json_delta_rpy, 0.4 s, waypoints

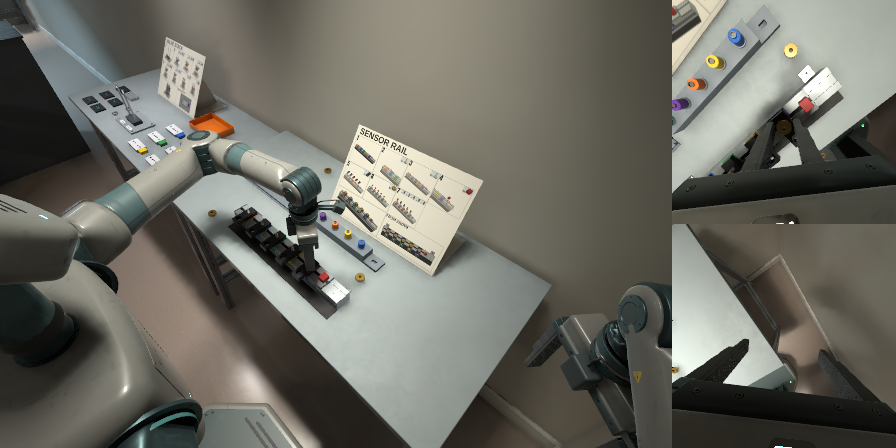R 525 -499 244, 0 0 -100, -65 -76 0, 128. L 525 87 79, 0 0 -100, -57 -82 0, 35. Base. Camera 174 -387 814, 48 51 -71, 71 -70 -1

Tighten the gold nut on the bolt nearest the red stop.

{"right": {"position": {"x": 0.1, "y": 0.8, "z": -0.1}, "rotation": {"roll": 0.2, "pitch": 0.0, "yaw": 0.6}}, "left": {"position": {"x": 0.5, "y": -0.2, "z": 0.1}, "rotation": {"roll": -0.4, "pitch": 0.1, "yaw": 56.7}}}
